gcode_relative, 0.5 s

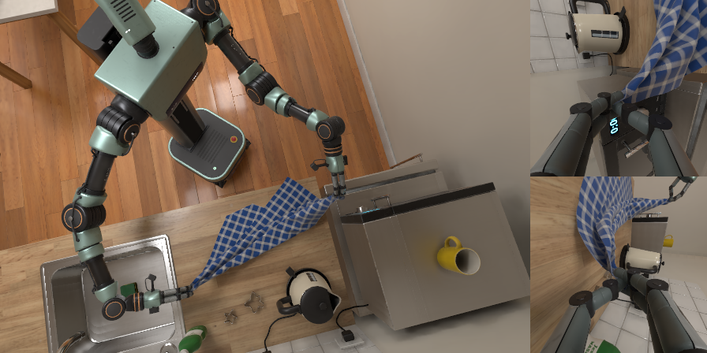R 515 -610 138, 71 59 -38, 23 31 92, 0, tips 0 3 143, 12 2 146, -12 6 147. L 791 -34 220, 61 -61 -51, -27 44 -86, 0, tips 0 -1 142, 12 -1 147, -12 -2 147. Camera 627 -266 1225, -9 14 -99, 85 52 0

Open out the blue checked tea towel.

T2 G91 G1 X3.5 Y-7.0 Z-22.3 A-0.1 B1.2 C-0.9 S0.0
